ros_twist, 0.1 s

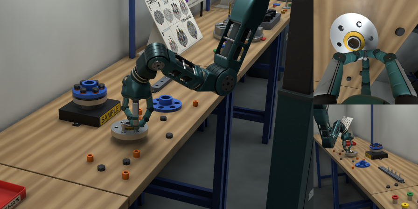R 288 351 68, 0 0 -100, -100 -5 0, 10, tips 0 -13 152, 10 6 152, -13 8 152. Base. Camera -645 1514 760, 55 -74 -39, -80 -60 1

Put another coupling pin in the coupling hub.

twist: {linear: {x: 0.001, y: 0.000, z: 0.018}, angular: {x: 0.00, y: 0.00, z: 0.00}}
gripper: {position: 0.023}
thumb: {thumb_x: 0.000, thumb_y: 0.000, thumb_z: 0.000}
index: {index_x: 0.000, index_y: 0.000, index_z: 0.000}
middle: {middle_x: 0.000, middle_y: 0.000, middle_z: 0.000}
cmd_vel: {linear: {x: 0.000, y: 0.000}, angular: {z: 0.00}}
